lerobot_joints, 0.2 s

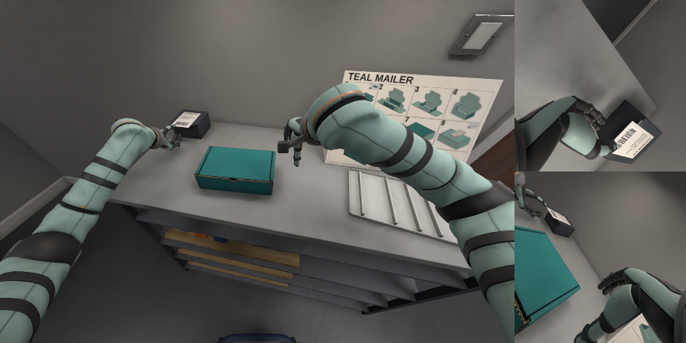R joints 81 47 -39 117 83 -119 101, 565 -88 994, 21 3 -98, 97 13 21, 70, tips 10 -7 104, 17 76 105, 3 76 105. L joints 58 44 -15 78 61 -70 -151, 762 304 916, 98 -19 0, 0 0 100, 28, tips 13 -19 105, 18 -59 105, 3 -60 105. Torso joints 155. Base. Head 0 31. Camera 212 1 1268, 70 0 -72, 0 -100 0
{"right_j1.pos": 80.5, "right_j2.pos": 47.1, "right_j3.pos": -39.4, "right_j4.pos": 117.2, "right_j5.pos": 83.1, "right_j6.pos": -118.7, "right_j7.pos": 101.1, "right_grip.pos": 87, "right_thumb_x.pos": 9.9, "right_thumb_y.pos": -6.7, "right_thumb_z.pos": 104.1, "right_index_x.pos": 17.4, "right_index_y.pos": 76.0, "right_index_z.pos": 104.7, "right_middle_x.pos": 3.5, "right_middle_y.pos": 75.8, "right_middle_z.pos": 105.3, "left_j1.pos": 57.7, "left_j2.pos": 44.0, "left_j3.pos": -15.3, "left_j4.pos": 78.2, "left_j5.pos": 61.5, "left_j6.pos": -69.7, "left_j7.pos": -150.8, "left_grip.pos": 34, "left_thumb_x.pos": 12.8, "left_thumb_y.pos": -19.2, "left_thumb_z.pos": 104.6, "left_index_x.pos": 18.0, "left_index_y.pos": -59.3, "left_index_z.pos": 104.9, "left_middle_x.pos": 3.0, "left_middle_y.pos": -59.8, "left_middle_z.pos": 105.0, "t1.pos": 155.5, "forward.pos": 0.0, "left.pos": 0.0, "turn_left.pos": 0.0, "pan.pos": -0.1, "tilt.pos": 31.4}

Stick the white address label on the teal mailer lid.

{"right_j1.pos": 80.5, "right_j2.pos": 47.1, "right_j3.pos": -39.4, "right_j4.pos": 117.2, "right_j5.pos": 83.1, "right_j6.pos": -118.7, "right_j7.pos": 101.1, "right_grip.pos": 87, "right_thumb_x.pos": 9.9, "right_thumb_y.pos": -6.9, "right_thumb_z.pos": 103.9, "right_index_x.pos": 17.4, "right_index_y.pos": 76.1, "right_index_z.pos": 104.9, "right_middle_x.pos": 3.4, "right_middle_y.pos": 76.0, "right_middle_z.pos": 105.5, "left_j1.pos": 57.9, "left_j2.pos": 43.9, "left_j3.pos": -15.4, "left_j4.pos": 77.8, "left_j5.pos": 61.5, "left_j6.pos": -69.6, "left_j7.pos": -151.0, "left_grip.pos": 32, "left_thumb_x.pos": 12.8, "left_thumb_y.pos": -22.2, "left_thumb_z.pos": 104.7, "left_index_x.pos": 18.0, "left_index_y.pos": -57.4, "left_index_z.pos": 104.9, "left_middle_x.pos": 3.0, "left_middle_y.pos": -57.3, "left_middle_z.pos": 105.0, "t1.pos": 155.5, "forward.pos": 0.2, "left.pos": 0.0, "turn_left.pos": 0.0, "pan.pos": -0.2, "tilt.pos": 31.4}
